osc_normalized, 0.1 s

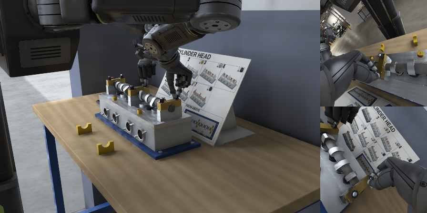R 427 -100 174, -1 0 -100, 94 34 -1, 1, tips 13 30 104, 13 50 105, 6 37 53, -8 34 48, -18 34 43. L 428 101 174, 0 0 -100, 75 66 0, 2, tips 13 -30 104, 14 -50 105, 6 -38 53, -8 -34 48, -18 -34 43. Base. Camera -124 -907 442, 50 82 -30, 85 -53 -3

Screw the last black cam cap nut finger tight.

[-0.004, 0.002, -0.004, 0.001, 0.002, 0.005, 1.00, -0.009, -0.039, 0.013, -0.006, 0.056, 0.012, 0.000, -0.005, 0.010, 0.000, -0.005, 0.010, -0.002, 0.001, 0.006, 0.000, 0.000, 0.000, -0.003, 0.002, 0.029, 1.00, -0.006, 0.038, 0.013, -0.006, -0.050, 0.012, 0.000, 0.000, 0.000, 0.000, 0.000, 0.000, 0.000, 0.000, 0.000, 0.000, 0.000, 0.000]
